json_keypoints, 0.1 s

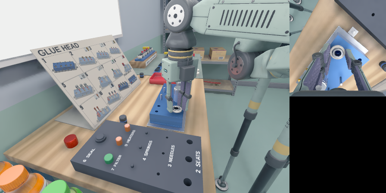R 465 216 38, 1 0 -100, 79 62 1, 33. Base. Camera 434 593 277, 30 -82 -48, -95 -31 -6
{"arm": {"points": [464.1, 215.7, 157.8, 444.3, 199.4, 37.6, 485.9, 231.9, 38.0]}, "base": [0.0, 0.0, 0.000]}

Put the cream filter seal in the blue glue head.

{"arm": {"points": [464.6, 215.8, 152.8, 446.5, 201.2, 32.8, 483.7, 230.2, 32.9]}, "base": [0.0, 0.1, 0.000]}
